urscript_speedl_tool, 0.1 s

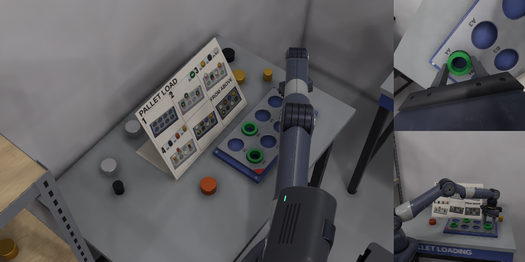R 301 1557 1209, 6 98 -18, -94 -1 -34, 55. Base. Camera 1616, -3 81 58, 100 4 0

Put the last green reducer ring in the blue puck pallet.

speedl(in_tool([-0.003, -0.001, 0.016, 0.00, 0.00, 0.00]), a=5)
rq_move(162)
set_base([0.000, 0.000, 0.00])
